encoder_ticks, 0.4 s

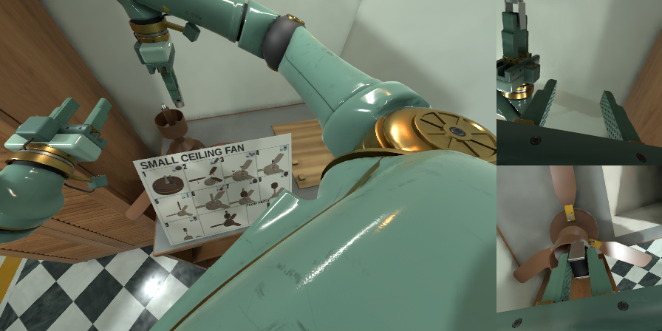R joints 96 33 -71 79 141 -140 -135, 544 -219 1144, 0 0 -100, -81 58 0, 21. L joints 115 24 -128 114 -18 -61 -24, 544 -36 1190, 70 -71 9, 71 70 2, 56. Torso joints 367. Base. Head -46 54. Camera 106 -53 1393, 41 -42 -81, -72 -70 0
3144,2428,1240,2945,3652,449,509,21,3359,2322,596,3348,1841,1358,1772,56,367,0,0,2048,1526,2668

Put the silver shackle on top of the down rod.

3145,2427,1239,2945,3653,449,509,0,3359,2322,596,3348,1841,1358,1773,56,367,44,57,1959,1527,2667
